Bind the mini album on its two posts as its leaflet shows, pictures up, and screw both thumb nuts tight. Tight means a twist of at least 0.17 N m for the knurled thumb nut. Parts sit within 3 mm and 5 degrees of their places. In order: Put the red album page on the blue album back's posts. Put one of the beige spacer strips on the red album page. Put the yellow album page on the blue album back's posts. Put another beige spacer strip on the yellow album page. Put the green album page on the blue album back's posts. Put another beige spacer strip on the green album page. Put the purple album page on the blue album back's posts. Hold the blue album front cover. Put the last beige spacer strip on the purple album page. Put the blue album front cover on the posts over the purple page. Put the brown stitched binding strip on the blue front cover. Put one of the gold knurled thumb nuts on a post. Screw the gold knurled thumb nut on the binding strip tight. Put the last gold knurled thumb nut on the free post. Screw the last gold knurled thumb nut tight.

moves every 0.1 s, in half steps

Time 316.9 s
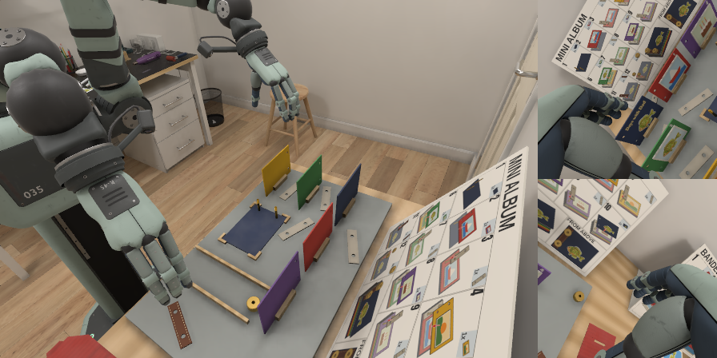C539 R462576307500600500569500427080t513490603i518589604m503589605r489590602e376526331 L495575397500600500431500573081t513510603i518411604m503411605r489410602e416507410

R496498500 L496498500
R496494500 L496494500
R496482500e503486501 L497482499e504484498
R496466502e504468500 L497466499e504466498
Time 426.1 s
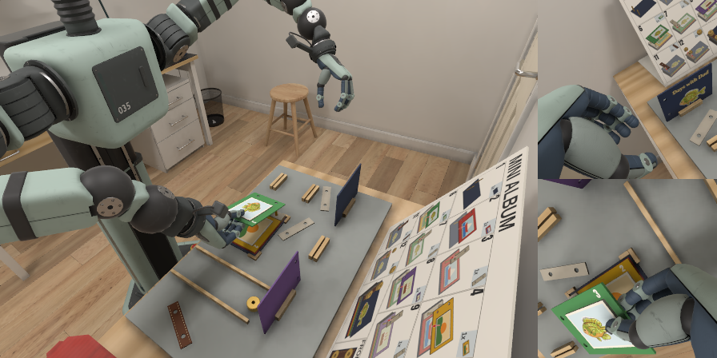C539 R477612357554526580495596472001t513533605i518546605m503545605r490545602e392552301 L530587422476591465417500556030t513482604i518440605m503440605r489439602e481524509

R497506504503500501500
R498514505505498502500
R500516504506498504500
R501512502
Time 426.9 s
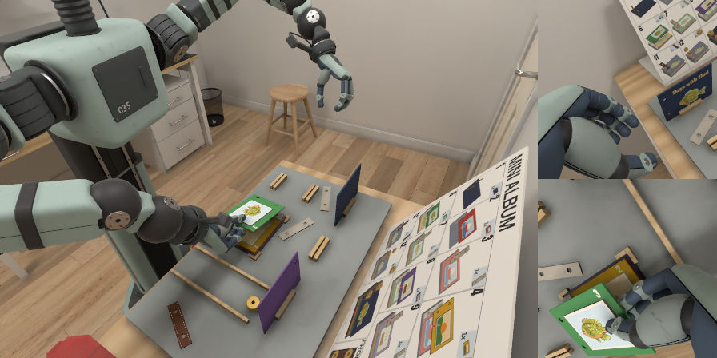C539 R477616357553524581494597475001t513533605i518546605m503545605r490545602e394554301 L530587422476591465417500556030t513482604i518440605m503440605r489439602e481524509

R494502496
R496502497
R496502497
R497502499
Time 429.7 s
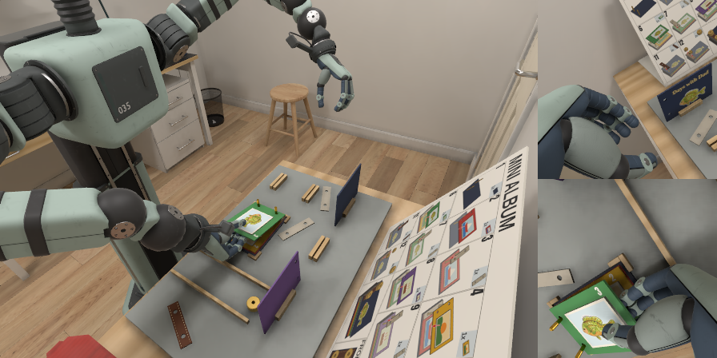C539 R476621356552526581493596473012t513527605i518552605m503551606r490550602e395555302 L530587422476591465417500556030t513482604i518440605m503440605r489439602e481524509

R498500501495502507500
R498500501490504512500
R496500500486504516500i500499500
R495500498479506521500i500498500
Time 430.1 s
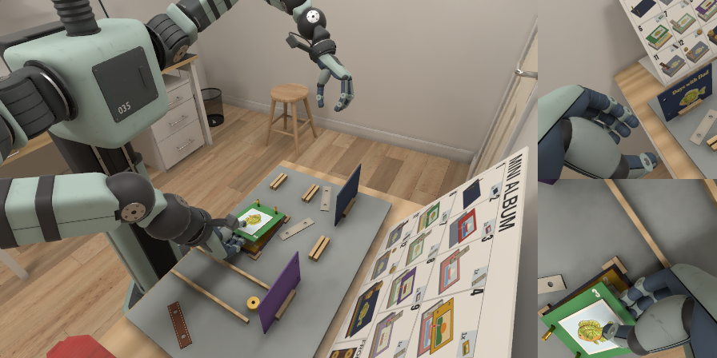C539 R476622356551538577483592466012t513527605i518552605m503551605r490550602e399552303 L530587422476591465417500556030t513482604i518440605m503440605r489439602e481524509

R494502496475506526500
R493502495472504525500i500499500
R492502493473502522500
R490502489473502518500e544478521
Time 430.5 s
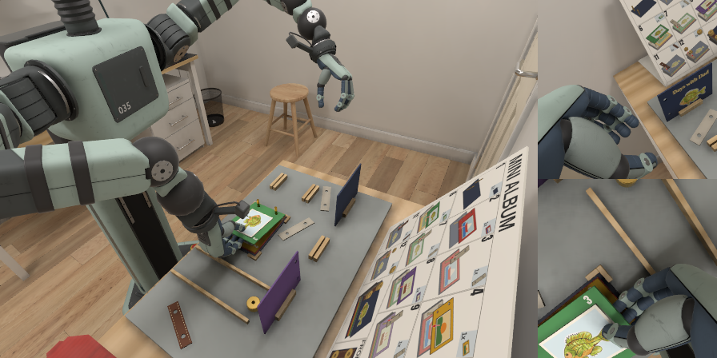C539 R475623354544560566466580450011t513527605i518551605m503551605r490550602e409546307 L530587422476591465417500556030t513482604i518440605m503440605r489439602e481524509

R489498487476498514500t500503500i499498500m500498500r500498500e536486518
R492494488476490505500i499499500m500499500r500497500e529484517
R498492492476480496500t500507498i499497499m500498499
R503492496473468486500t500502500i500498500m500498500
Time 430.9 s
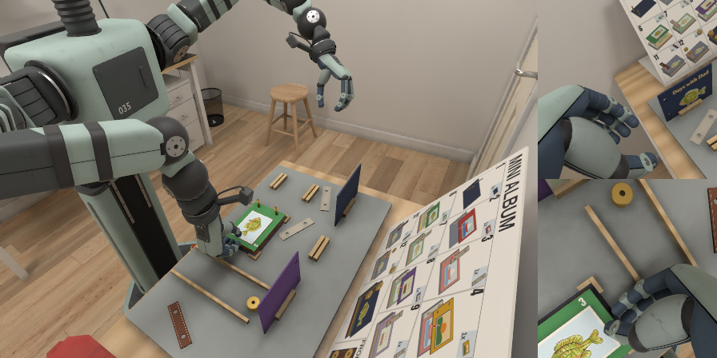C539 R474622352537572558471569433005t513531604i517548605m503549605r490548602e415542310 L530587422476591465417500556030t513482604i518440605m503440605r489439602e481524509

R508490503470456479500t500502500i500499500m500499500
R514492506466444472500t500505498i500498499m500499499
R517494507464438468500t500501500i500499500m500498500
R521492510463434465500t500502500i500499500m500499500
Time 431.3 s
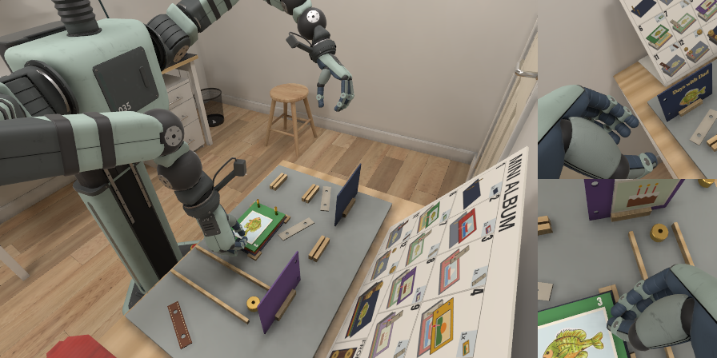C539 R477621353529580553516551415001t513534604i517547605m503548605r490547602e417539312 L530587422476591465417500556030t513482604i518440605m503440605r489439602e481524509

R521492512463434465500t500505499i500497500m500498500e495510494
R521492510465434466500t500498500i500500501m500499500
R521494510465434466500
R520494508466432468500i500501500
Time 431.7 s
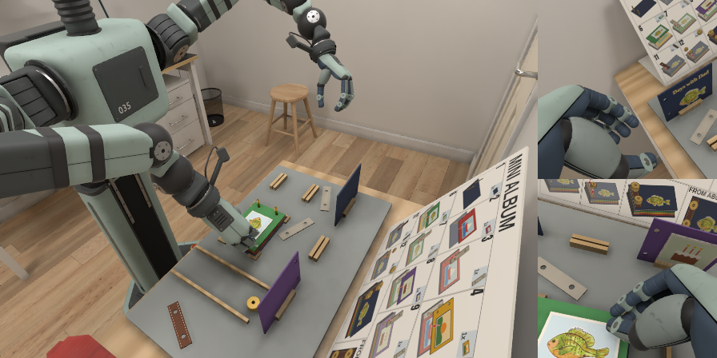C539 R482620355526586544565519426001t513533604i517547606m503546605r490547602e414541309 L530587422476591465417500556030t513482604i518440605m503440605r489439602e481524509

R520494508468430471500
R518494509472428474500
R521494510472424476500
R521492510473422477500e474522488
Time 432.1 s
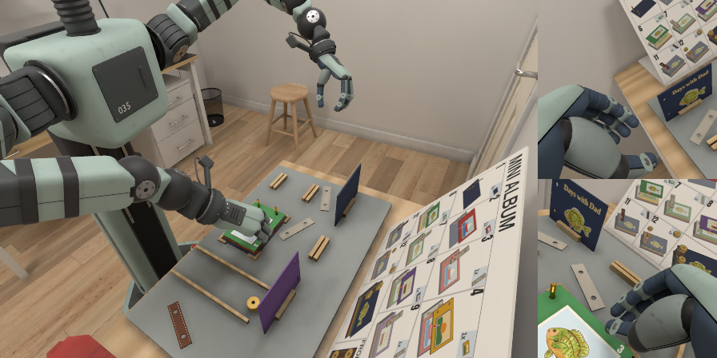C539 R486619356520591537595492469002t513532604i517547605m503546605r490547602e405547305 L530587422476591465417500556030t513482604i518440605m503440605r489439602e481524509

R523490511473422477500e488514495
R523492511474422479500e508506503
R521494512472420480500e519496506
R519492511473420482500
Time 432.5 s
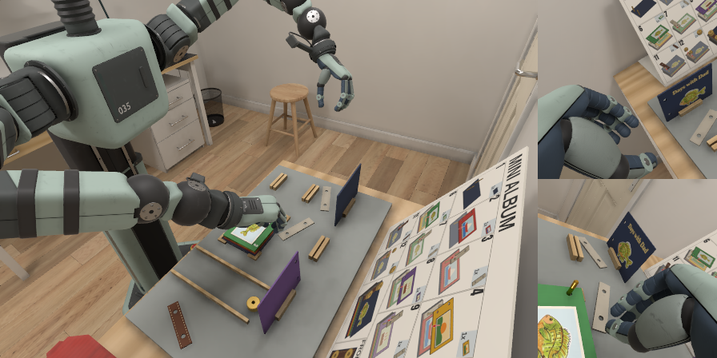C539 R491618358514595528594478527002t513532604i517547605m503546605r490547602e405548305 L530587422476591465417500556030t513482604i518440605m503440605r489439602e481524509

R519492511476422483500
R520494513479420484500
R520496513480420487500
R521494512482420491500
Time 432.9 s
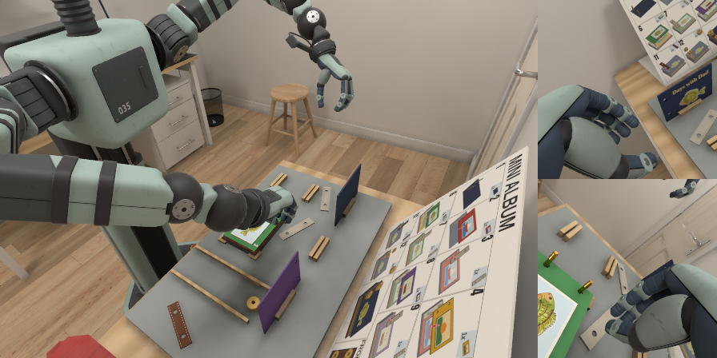C539 R496617360510597520560478577002t513532604i517547605m503546605r490547602e416544310 L530587422476591465417500556030t513482604i518440605m503440605r489439602e481524509

R521492512482418495500
R521490512483416497500
R520492513484418499500
R517494512484418499500
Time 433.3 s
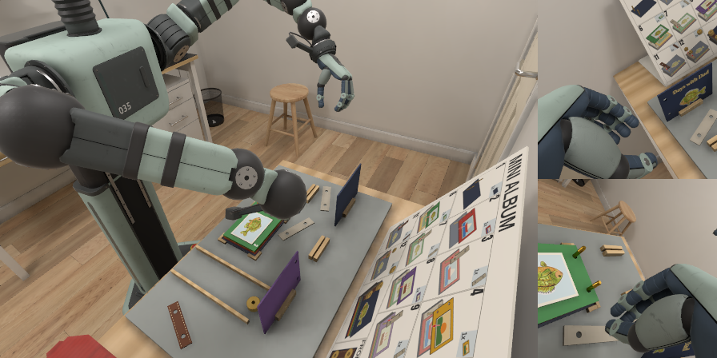C539 R501616362502599512505488599002t513532604i517547605m503546605r490547602e434540325 L530587422476591465417500556030t513482604i518440605m503440605r489439602e481524509

R515496513486420498500
R514502511486426498500
R512508510488438499500
R508514507490452498500
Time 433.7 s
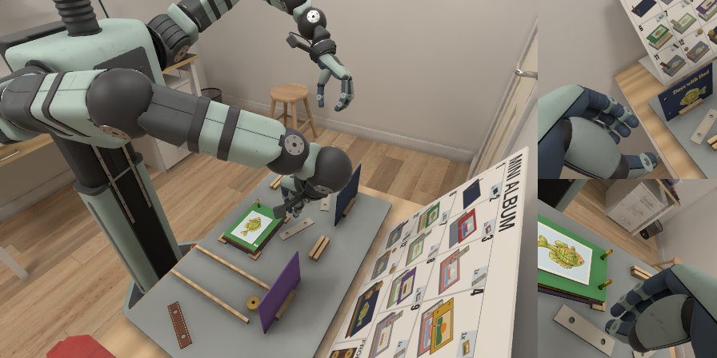C539 R504617364500600503456497590002t513532604i517547605m503546605r490547602e448544345 L530587423476591465417500556030t513482604i518440605m503440605r489439602e481524509

R504520505493466499500
R500520500496482500500
R497516499
R496508497
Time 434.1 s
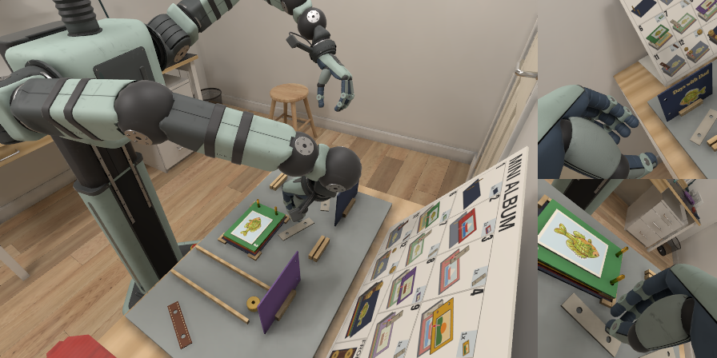C539 R505621364499600500446500584002t513532604i517547605m503546605r490547602e451550352 L530587422476591465417500556030t513482604i518440605m503440605r489439602e481524509

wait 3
R496498500
hold
R493498499
hold
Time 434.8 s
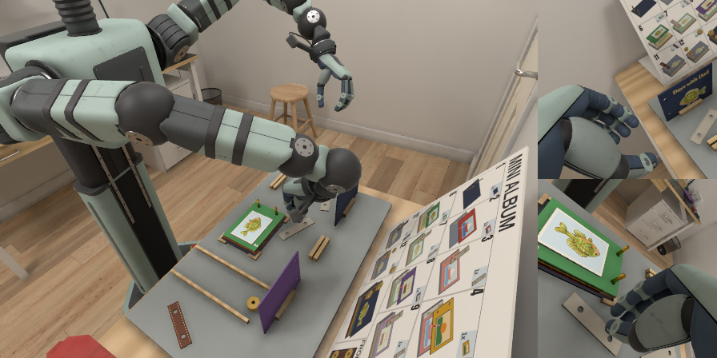C539 R505621364499600500446500584002t513532604i517547605m503546605r490547602e451551352 L530587422476591465417500556030t513482604i518440605m503440605r489439602e481524509

hold
hold
R496510500
R496522500
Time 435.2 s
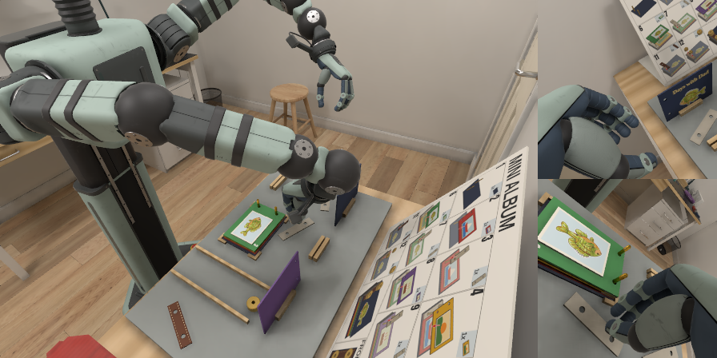C539 R505623364500600500446500584002t513532604i517547605m503546605r490547602e451551352 L530587423476591465417500556030t513482604i518440605m503440605r489439602e481524509

R494532501501498497500
R494534501
R496528500
R496516502500500500500
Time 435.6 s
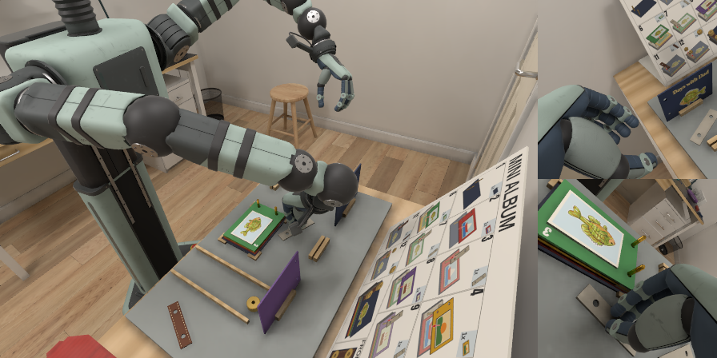C539 R505629364500600500446500584002t513532604i517547605m503546605r490547602e452556353 L530587422476591465417500556030t513482604i518440605m503440605r489439602e481524509

R498506505
R500504509
R504504513
R508504516
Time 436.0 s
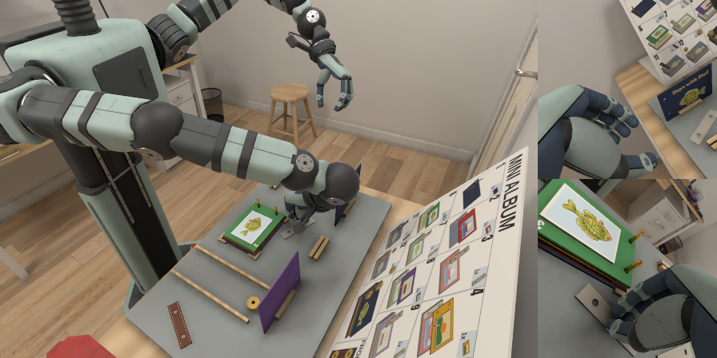C539 R507629366500600500446500584001t513532604i517545605m503546605r490547602e452560355 L530587422476591465417500556030t513482604i518440605m503440605r489439602e481524509

R510502520
R508502521m501501501
R502500517t500502499i500501500
R496494511t500506498i500498499m500499499r500498500
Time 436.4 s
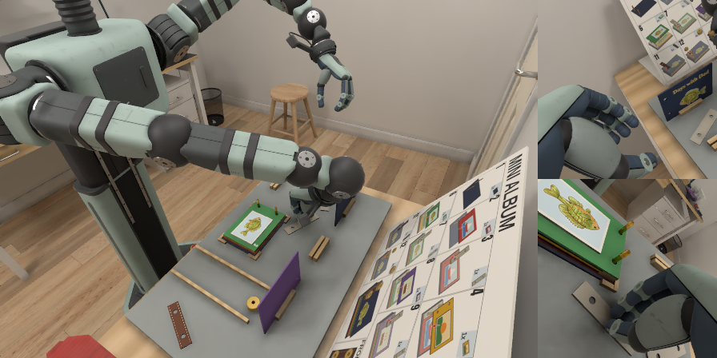C539 R509629370500600500446500584001t513532604i517545605m504546605r490547602e453569362 L530587423476591465417500556030t513482604i518440605m503440605r489439602e481524509

R495478504r500494500
R498458501r499500500e504462489
R496452500t501504499i500497499m500499500r500502500
R491458500t501505498
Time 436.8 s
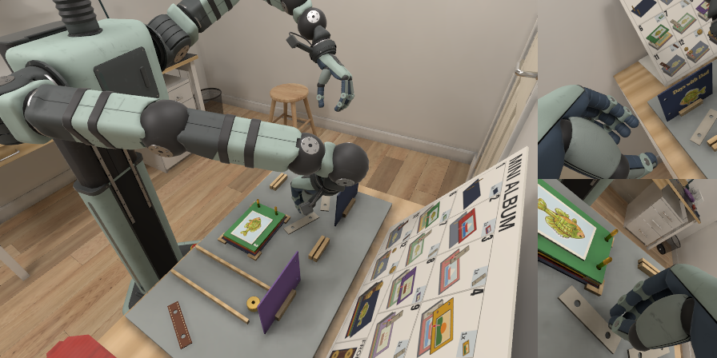C539 R510622370500600500446500584000t513536603i518545604m503544604r489546602e453561360 L530587422476591465417500556030t513482604i518440605m503440605r489439602e481524509

R491476500t501506498i500496499m500499500
R493490499
Rt500495502i500502501m500502501
hold
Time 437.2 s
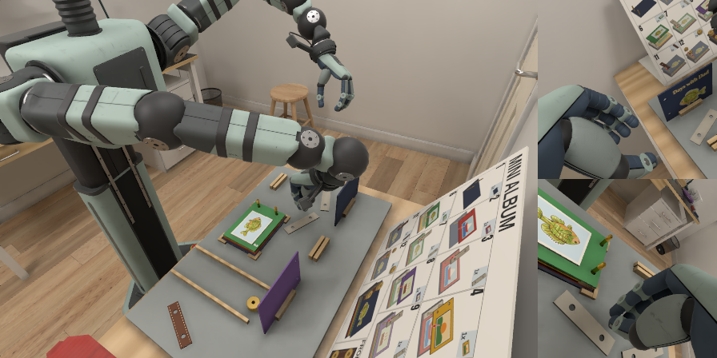C539 R510620370500600500446500584000t513535603i518545605m503545605r490547602e453557358 L530587422476591465417500556030t513482604i518440605m503440605r489439602e481524509

Rm500502501
hold
R491498500
hold
hold
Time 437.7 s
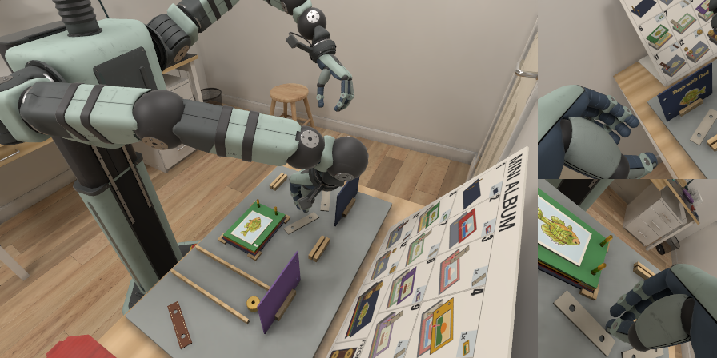C539 R510620370500600500446500584001t513532604i518546605m503546605r490547602e453556358 L530587422476591465417500556030t513482604i518440605m503440605r489439602e481524509

hold
R491498500500508500500
R490498498500518500500
R491498495500534500500
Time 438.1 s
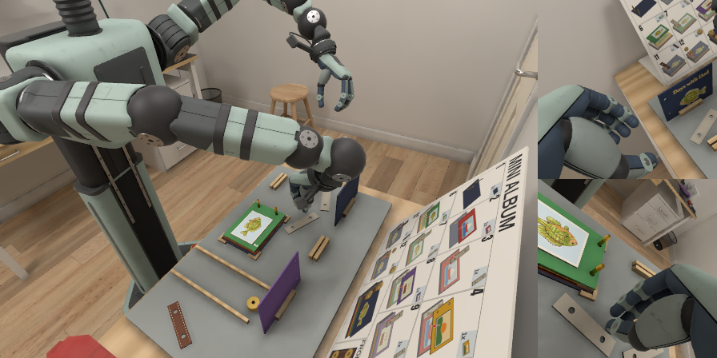C539 R509620370500600500451500587001t513532604i518546605m503546605r490547602e452553355 L530587423476591465417500556030t513482604i518440605m503440605r489439602e481524509

R492498497500548500500
R493498499502562499500
R495498498502572499500
R494500496500578500500
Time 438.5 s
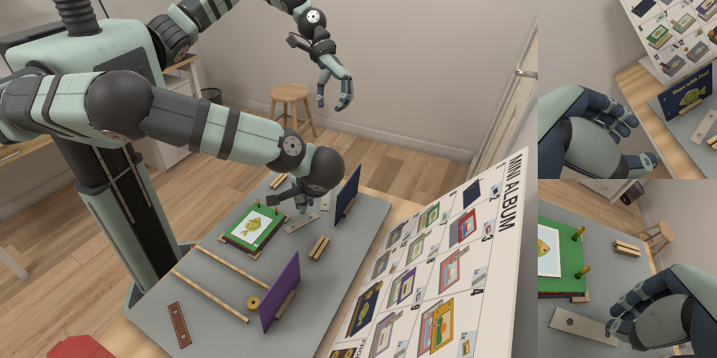C539 R508620370500600500492500600002t513532604i518546605m503546605r490547602e447543343 L530587422476591465417500556030t513482604i518440605m503440605r489439602e481524509

R495500498500578500500
R495500498500580500500e457492434
R497500499500580500500
R497500499500578500500
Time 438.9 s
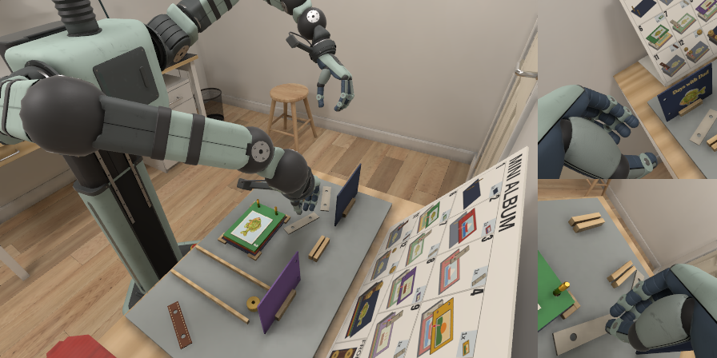C539 R508621370499600500548500588002t513532604i518546605m503546605r490547602e438540329 L530587422476591465417500556030t513482604i518440605m503440605r489439602e481524509

R497500499499580498500
R497500499499580498500
R497500499499582498500
R496500497500580500500
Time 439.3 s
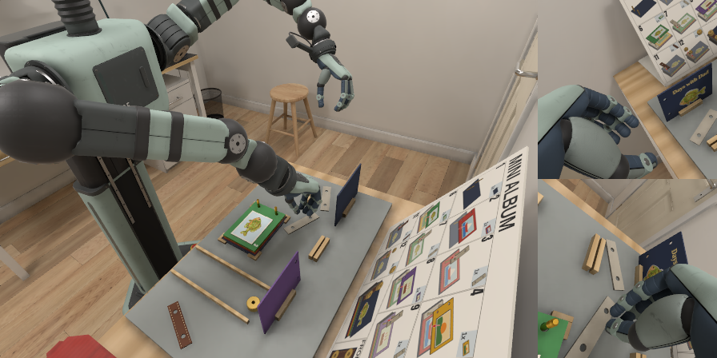C539 R508621370500600500589500546002t513532604i518546605m503546605r490547602e434538325 L530587422476591465417500556030t513482604i518440605m503440605r489439602e481524509

R497500499500580500500e516500519
R497500499500580500500
R496502500500580500500
R495500498499580498500
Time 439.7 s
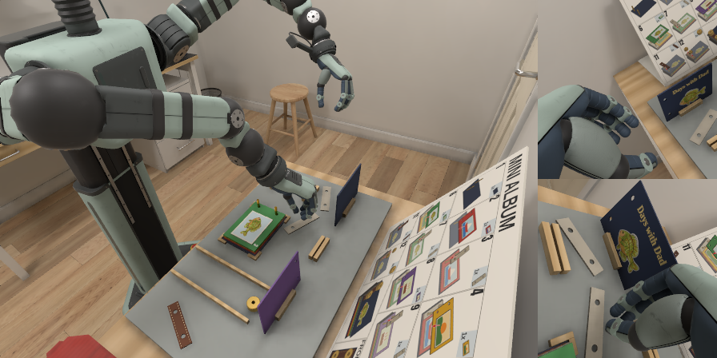C539 R507621369500600501599501489002t513532604i518546605m503546605r490547602e439537332 L530587422476591465417500556030t513482604i518440605m503440605r489439602e481524509

R496500497499580498500
R496500497500580500500
R496502500501578502500e542506591
R496502500501568502500e533492595
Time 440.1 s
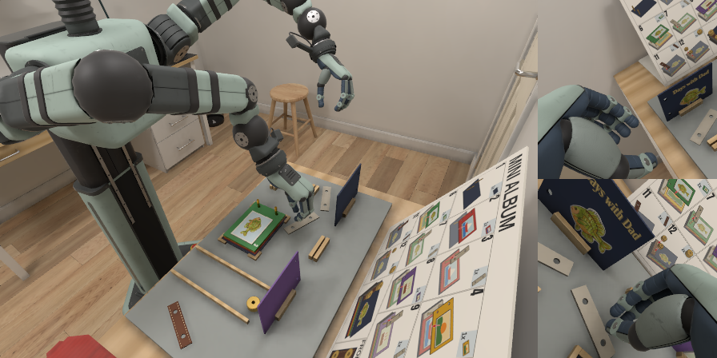C539 R507622369500600501578501438002t513532604i518546605m503546605r490547602e448538347 L530587423476591465417500556030t513482604i518440605m503440605r489439602e481524509

R497500499498558501500e523488587
R496498497498542501500e515494566
R496498500500528500500e510498547
hold
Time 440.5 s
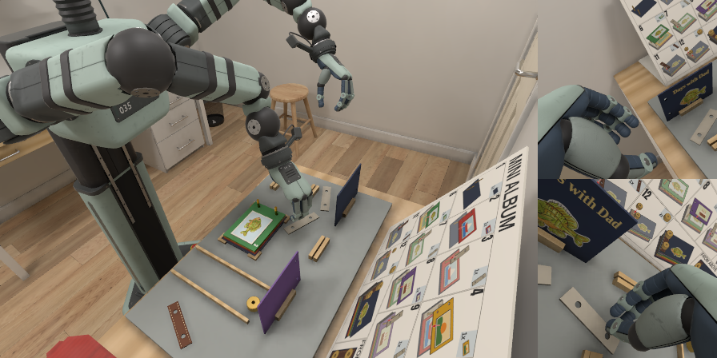C539 R507622369500600500554500416002t513532604i518546605m503546605r490547602e451535361 L530587423476591465417500556030t513482604i518440605m503440605r489439602e481524509

hold
R497500499500500500500
R497498499
hold
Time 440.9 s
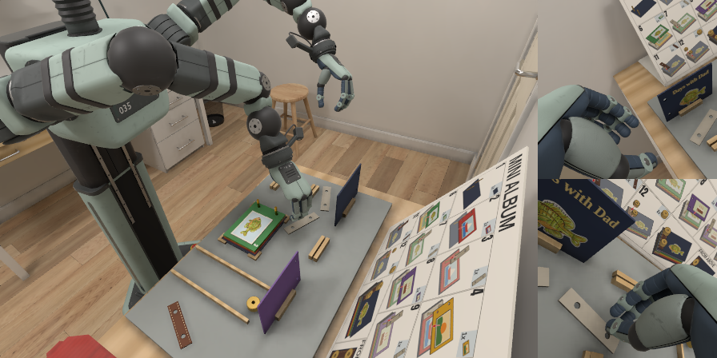C539 R507622369500600500553500415002t513532604i518546605m503546605r490547602e451535362 L530587422476591465417500556030t513482604i518440605m503440605r489439602e481524509

Rt500495501i500507501m500498498r500499499
Rt500483503i499520503m501490487r501492493
Rt500472502i498533501m502487471r502484477
Rt501469499i497533497m502493464r502488464
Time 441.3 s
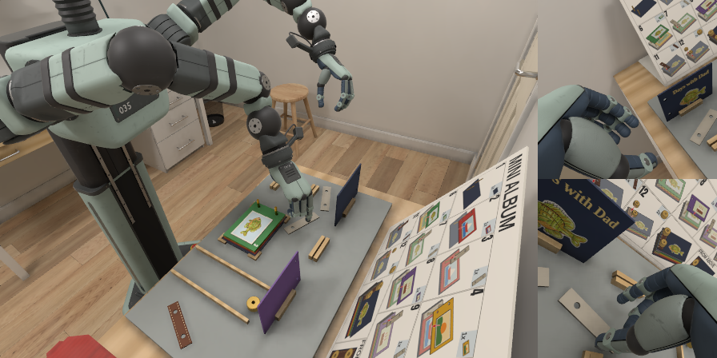C539 R507622369500600500553500415029t513512607i517573608m505534583r491533586e451535362 L530587422476591465417500556030t513482604i518440605m503440605r489439602e481524509

Rt500473496i496522495m501501472r501496467
Rr500503478
Ri498506498r500502490
hold
